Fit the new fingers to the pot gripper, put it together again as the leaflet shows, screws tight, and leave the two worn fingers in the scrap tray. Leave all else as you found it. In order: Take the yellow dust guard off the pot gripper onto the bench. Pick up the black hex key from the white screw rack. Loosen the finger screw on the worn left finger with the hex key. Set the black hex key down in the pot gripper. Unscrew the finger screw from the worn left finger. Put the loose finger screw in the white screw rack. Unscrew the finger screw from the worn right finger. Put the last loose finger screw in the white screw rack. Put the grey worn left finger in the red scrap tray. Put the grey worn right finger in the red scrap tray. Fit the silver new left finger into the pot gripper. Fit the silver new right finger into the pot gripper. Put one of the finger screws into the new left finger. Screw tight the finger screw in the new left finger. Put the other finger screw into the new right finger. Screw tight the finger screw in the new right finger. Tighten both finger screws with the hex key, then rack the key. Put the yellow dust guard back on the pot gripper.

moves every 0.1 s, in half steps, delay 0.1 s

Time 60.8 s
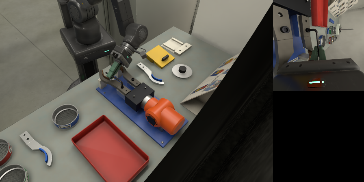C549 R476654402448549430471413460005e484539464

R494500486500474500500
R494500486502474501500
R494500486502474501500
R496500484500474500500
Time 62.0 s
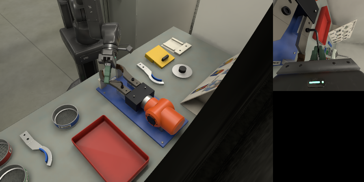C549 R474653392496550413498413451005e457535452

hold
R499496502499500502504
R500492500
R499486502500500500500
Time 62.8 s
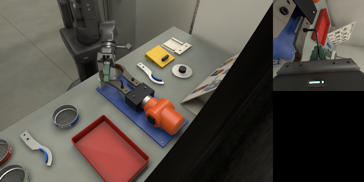C549 R474651392496550413498413450005e456533455

R499492502
R499496502
hold
hold
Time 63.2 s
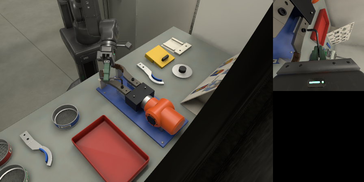C549 R474649392496550413498413450005e455532457

R501498502501504496500
R503496505502510492500
R507494506502518488500
R508494507503522484500
R508494507505526483500
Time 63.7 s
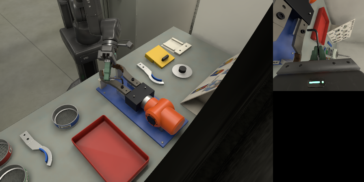C549 R475648393492551414490414450005e457531459

R508492509505530483500
R509492511504530480500
R511494512504530480500
R512494510504530480500
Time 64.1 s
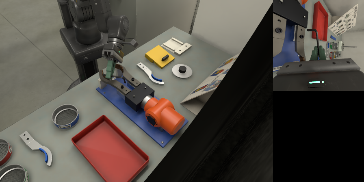C549 R477647394482556419468419451005e462530465

R512494510506530481500
R511492512506530481500
R511494512504530480500
R511496512504530480500
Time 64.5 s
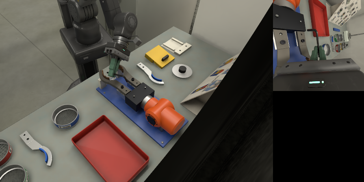C549 R480646396473562426446427458005e466529470

R514498510504530478500
R520498510505526476500
R524500511506524475500
R526502512504524474500
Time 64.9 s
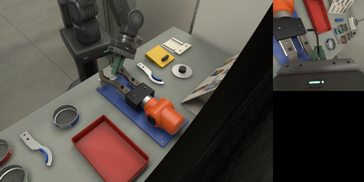C549 R483645398469569434427438470005e468529473

R526502510504524474500
R529502509504524472500
R529502509504524472500
R528504511504522472500
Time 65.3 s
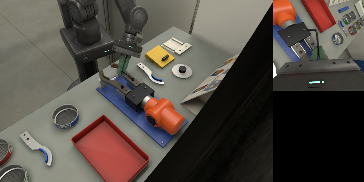C549 R490646401473577443411458485005e469529475

R528504511504522472500
R529502509504524472500
R529502509504524474500
R529502509504524474500
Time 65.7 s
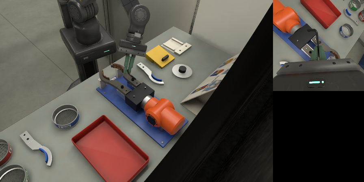C549 R496647402480583448403475498005e469528476

R528504511504522472500
R529504509502522471500
R529502507502524471500
R527506506506522473500
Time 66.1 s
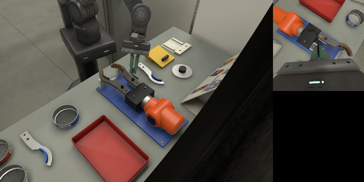C549 R502648404488587453401495515005e469528477

R526508504507520471500
R523512501507518469500
R523512499509518469500
R522512496509518469500
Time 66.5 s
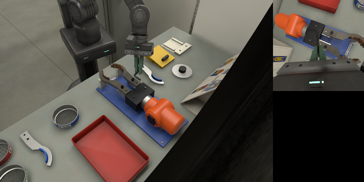C549 R508650404501591458406515530005e469528476

R522512496509518471500
R522514496507518471500
R524514497507518469500
R521516498509516469500
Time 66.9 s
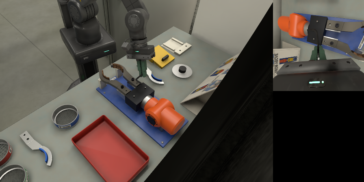C549 R513653403516591462416533544005e470529474

R519516499509516471500
R515518500508516475500
R509518498506516481500
R504518499504512487500
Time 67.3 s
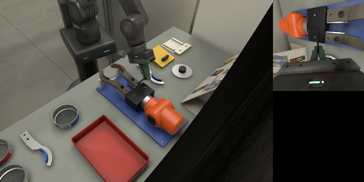C549 R518657403532588465433547557005e472532470

R501516502503508490500
R499512502502504494500
R498508501
R498506501
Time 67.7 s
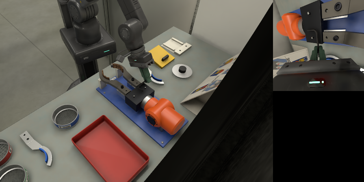C549 R519661403535587464439550562005e474533468

hold
R498502501
hold
hold
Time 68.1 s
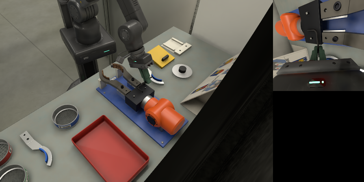C549 R518662403535587465439550562005e474533467

hold
R499500502
hold
hold
hold
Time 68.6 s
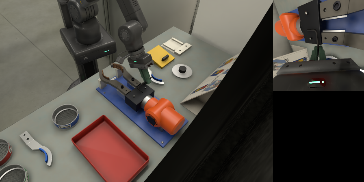C549 R518662403535587465439550562005e475533467

R498498499500500500517
hold
hold
R499500502
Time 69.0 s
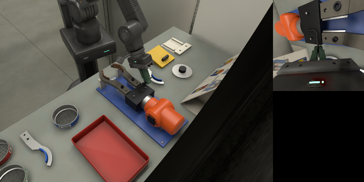C549 R518662402535587465439550562005e475534467

hold
hold
R498498501
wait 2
R497492503
R494484507
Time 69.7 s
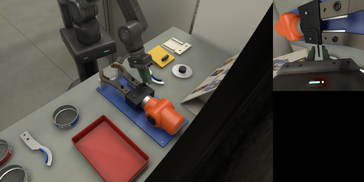C549 R518662403535587465439550562022e474533467

R488476511
R486472512500502500500
R483474509507506504500
R477482508514510508500
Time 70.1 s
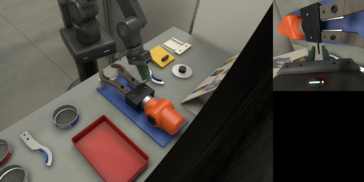C549 R517658404535587464439550562022e471531471

R474490505519514512500
R470496501522518517500
R471498500524520518500
R472500502526520518500
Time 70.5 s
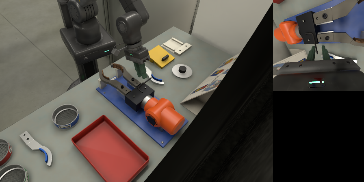C549 R511655405524593473442536574022e468529472

R470498503526520518500
R470496501524518518500
R475496501521516515500
R479496502517514513500
